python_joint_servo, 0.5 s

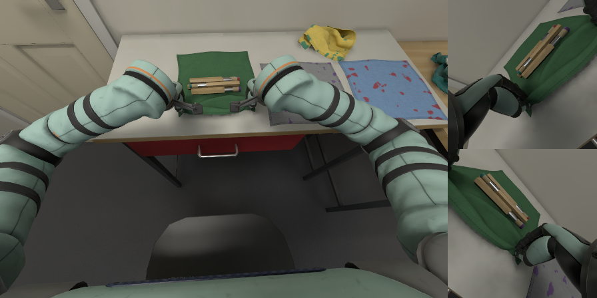R joints 62 43 -42 127 81 -132 118, 494 -104 862, 2 0 -100, 100 1 2, 0, tips 14 38 102, 18 47 105, 4 43 104. L joints 64 42 -45 127 82 -133 121, 491 94 862, 2 0 -100, -100 0 -2, 0, tips 14 -37 102, 17 -47 105, 4 -43 103. Torso joints 156. Base. Head -3 52. Camera 189 -4 1244, 41 -4 -91, -6 -100 1
right.servo_j([1.081, 0.744, -0.741, 2.216, 1.414, -2.296, 2.056])
right.gripper.move(0.000)
right.move_thumb(0.014, 0.038, 0.102)
right.move_index(0.018, 0.047, 0.105)
right.move_middle(0.004, 0.043, 0.104)
left.servo_j([1.113, 0.732, -0.778, 2.212, 1.430, -2.315, 2.110])
left.gripper.move(0.000)
left.move_thumb(0.014, -0.037, 0.102)
left.move_index(0.017, -0.047, 0.105)
left.move_middle(0.004, -0.043, 0.103)
torso.move(0.156)
base.move(0.000, 0.000, 0.000)
head.move(-0.058, 0.902)

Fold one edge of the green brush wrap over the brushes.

right.servo_j([1.141, 0.757, -0.736, 2.180, 1.545, -2.329, 2.087])
right.move_thumb(0.018, 0.063, 0.086)
right.move_index(0.017, 0.025, 0.094)
right.move_middle(0.004, 0.035, 0.099)
left.servo_j([1.176, 0.748, -0.765, 2.175, 1.566, -2.341, 2.133])
left.move_thumb(0.017, -0.064, 0.086)
left.move_index(0.016, -0.025, 0.093)
left.move_middle(0.004, -0.036, 0.099)
